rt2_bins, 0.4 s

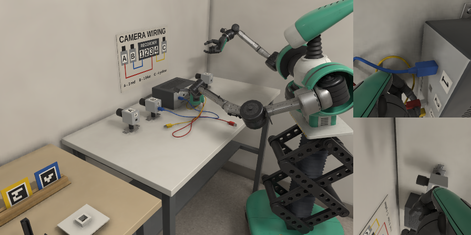R 508 -567 251, 88 47 2, 2 1 -100, 15, tips 15 26 124, 15 68 126, 6 44 74, -10 40 66, -21 38 60. L 580 -234 61, 9 -100 -2, 6 -1 100, 2, tips 14 -35 124, 16 -60 125, 7 -45 63, -10 -43 57, -22 -42 51. Base. Camera 560 1230 612, 7 -90 -43, -100 -8 0

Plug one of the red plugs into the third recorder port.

0 128 128 128 128 128 128 216 128 128 128 128 128 128 128 128 128 128 128 128 128 128 128 133 125 128 128 128 128 255 128 128 128 128 128 128 128 128 128 128 128 128 128 128 128 128 128 128
